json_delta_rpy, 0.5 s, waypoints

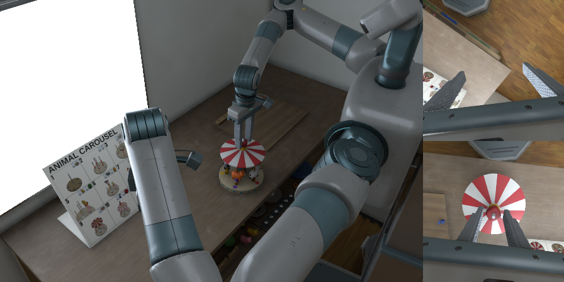R 459 -94 945, 0 0 -100, 22 98 0, 44. L 384 481 1154, 0 0 -100, -55 83 0, 128. Base. Camera 19 877 1818, 39 -67 -63, -86 -50 -1

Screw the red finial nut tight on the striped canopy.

{"right": {"position": {"x": -0.9, "y": 0.3, "z": 0.4}, "rotation": {"roll": 0.1, "pitch": 0.0, "yaw": 37.4}, "grip": 0.15}, "left": {"position": {"x": 0.0, "y": -0.1, "z": -0.2}, "rotation": {"roll": 0.0, "pitch": 0.3, "yaw": -0.2}}, "base": {"forward": -0.2, "left": 0.1, "turn_left": 0.0}}
